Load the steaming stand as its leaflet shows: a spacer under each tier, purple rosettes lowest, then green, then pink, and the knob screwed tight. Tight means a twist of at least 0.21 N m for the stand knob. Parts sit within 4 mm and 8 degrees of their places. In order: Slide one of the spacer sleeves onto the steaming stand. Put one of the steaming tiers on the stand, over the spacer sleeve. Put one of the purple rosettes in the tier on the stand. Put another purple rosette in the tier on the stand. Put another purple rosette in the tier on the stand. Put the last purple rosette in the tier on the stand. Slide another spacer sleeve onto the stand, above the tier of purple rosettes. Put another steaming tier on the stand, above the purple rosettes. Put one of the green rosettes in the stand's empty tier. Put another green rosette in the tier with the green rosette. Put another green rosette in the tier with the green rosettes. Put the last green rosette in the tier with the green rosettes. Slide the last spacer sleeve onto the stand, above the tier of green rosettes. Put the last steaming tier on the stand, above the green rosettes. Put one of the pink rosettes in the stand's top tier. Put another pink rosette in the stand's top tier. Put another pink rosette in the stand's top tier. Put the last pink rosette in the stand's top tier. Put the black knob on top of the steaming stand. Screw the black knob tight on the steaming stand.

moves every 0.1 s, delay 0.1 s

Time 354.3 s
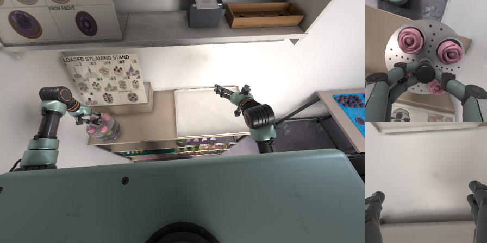C564 R559614353494542590400500494126t500425646i512574647m488574647e584621231 L374655330499600500403499474020t500520645i512482646m488483646e384604251

hold
L502506499500506500500
L502506499500512499500
L502506499500518499500
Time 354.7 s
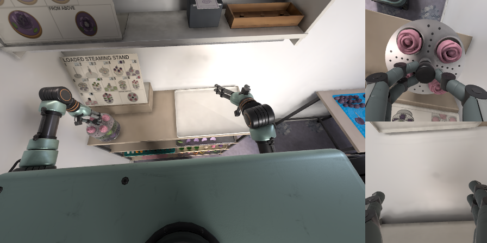C564 R559614353494542590400500494126t500425646i512574647m488574647e584621231 L374655330499600501402499480020t500520645i512482646m488483646e384604251

L502506499499522499500
L502506499499520500500
L502506499500516499500
L502506499500514499500
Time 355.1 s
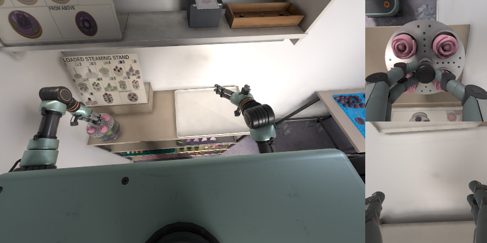C564 R559614353494542590400500494126t500425646i512574647m488574647e584621231 L374655330499600500400499507020t500520645i512482646m488483646e384604251

L502506499500513499500
L502506499499509500500
hold
hold
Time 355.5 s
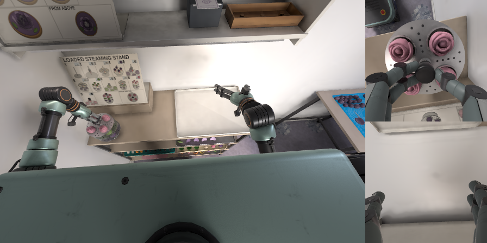C564 R559613353494542590400500494126t500425646i512574647m488574647e585621231 L374655330500600500402499520020t500520645i512482646m488483646e384604251

L502506498500509499500
L502506498500515499500
L502506498500512499500
hold
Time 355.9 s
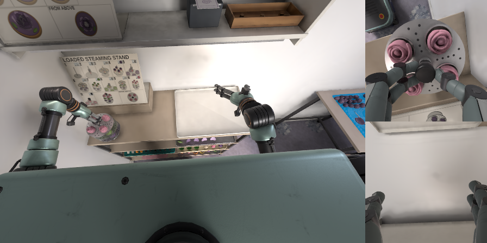C564 R559614353494542590400500494126t500425646i512574647m488574647e584621231 L374656330500600501405499530020t500520645i512481646m488484645e384604251

L501505497499499499500
L501505497499496500500i500519493m500512496
L502501497
L502498497500499500500
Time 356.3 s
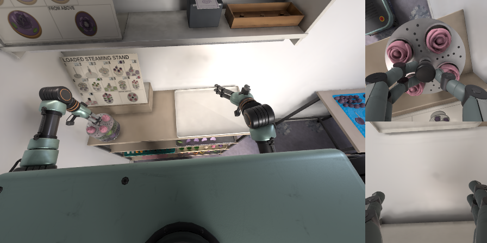C564 R559614353494542590400500494126t500425646i512574647m488574647e584621230 L374656330500600500405500530020t500520645i512481646m488484645e384604251

L501498497
L501498497
hold
hold
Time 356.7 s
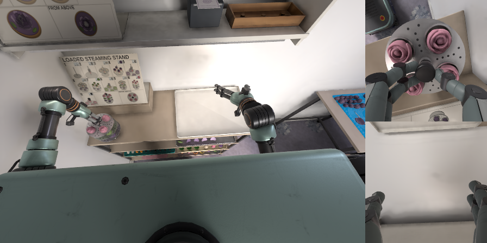C564 R559613352494542590400500494126t500425646i512574647m488574647e585621230 L375655329500600500405500530020t500520645i512481646m488484646e384603250

hold
Lt500482493i500514495m500510496
Lt500494498i500505499m500503499
Lt500501500i500499500m500499500
Lt500502500i500498500m500498500
Lt500503500i500497500m500497500
Lt500503500i500496500m500496500
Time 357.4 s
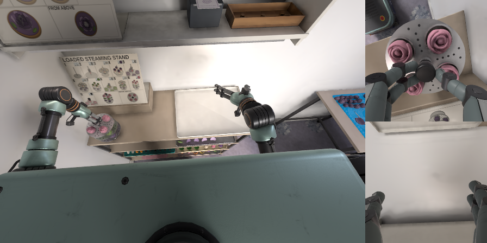C564 R559614352494542590400500494126t500425646i512574647m488574647e585621230 L375655329500600500405500530025t500522646i512479647m488482646e384603250

Lt500512499i500489500m500486500
Lt500513499i500487500m500482500
Lt500510500m500487501
hold
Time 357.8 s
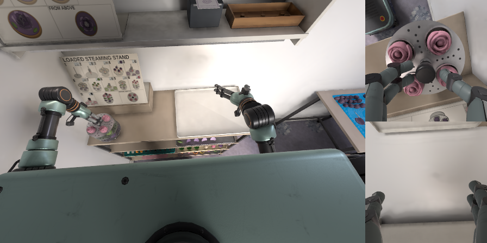C564 R559613352494542590400500494126t500425646i512574647m488574647e585621230 L375655329500600500405500530045t500532645i512470647m488471646e384603250

hold
hold
L501496499
L501486498
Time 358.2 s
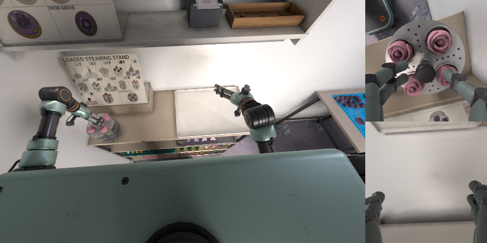C564 R559614352494542590400500494126t500425646i512574647m488574647e585621230 L375655329500600500405500530055t500536646i512465647m488464647e384603250

L503475497
L512469489
L524469480
L535477470
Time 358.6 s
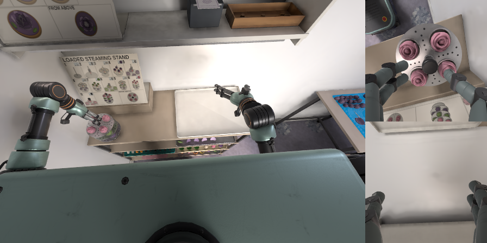C564 R559614352494542590400500494126t500425646i512574647m488574647e585621230 L379644325500600500405499530055t500536646i512465647m488464647e379598246

L542484464
L545488462
L544490464
L537492470
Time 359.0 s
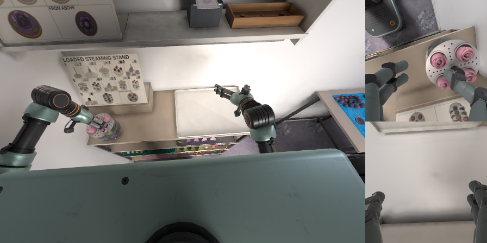C564 R559613352494542590400500494126t500425646i512574647m488574647e585621230 L394639313499600501405499530055t500536646i512465647m488464647e373592238

L527494478
L515496488
hold
L501499498
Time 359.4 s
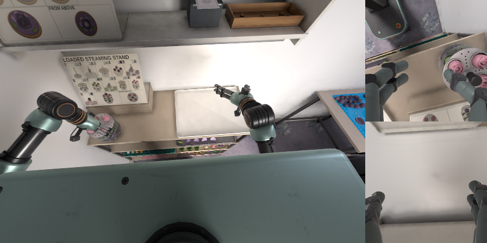C564 R559614353494542590400500494126t500425646i512574647m488574647e585621230 L403637305500600500405500530055t500536646i512465647m488464647e371589233

hold
hold
hold
hold
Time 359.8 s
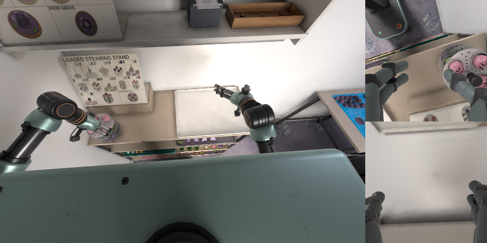C564 R559614352494542590400500494126t500425646i512574647m488574647e585621230 L403637305500600500405500530055t500536646i512465647m488464647e371588233

hold
hold
hold
hold
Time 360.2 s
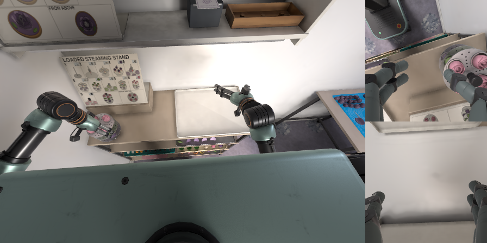C564 R559614352494542590400500494126t500425646i512574647m488574647e585621230 L403637305500600500405500530055t500536646i512465647m488464647e371588233

hold
hold
hold
hold
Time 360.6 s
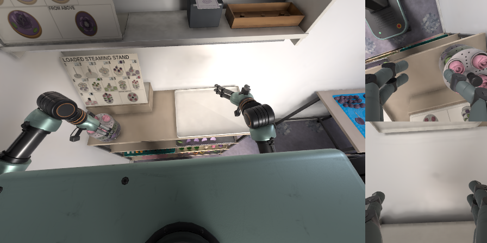C564 R559614352494542590400500494126t500425646i512574647m488574647e585621230 L403637305500600500405500530055t500536646i512465647m488464647e371588233

done
